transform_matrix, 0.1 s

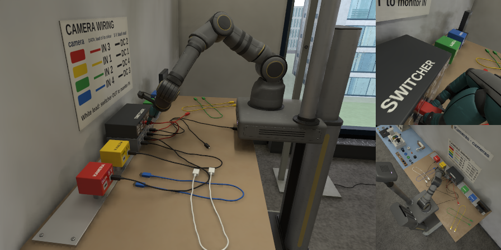R 525 147 91, 48 2 -88, 2 -100 -1, 3, tips 13 29 104, 13 51 106, 6 38 53. Base. Camera 244 1057 495, 12 -90 -41, -99 -14 1
matrix: 0.878 0.018 0.478 0.525 0.010 -1.000 0.018 0.147 0.478 -0.011 -0.878 0.091; gripper: 0.003; thumb: 0.013 0.029 0.104; index: 0.013 0.051 0.106; middle: 0.006 0.038 0.053
base: 0.000 0.000 0.000

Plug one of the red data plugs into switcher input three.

matrix: 0.877 0.066 0.477 0.523 0.053 -0.998 0.040 0.146 0.478 -0.010 -0.878 0.092; gripper: 0.000; thumb: 0.018 0.053 0.093; index: 0.018 0.025 0.093
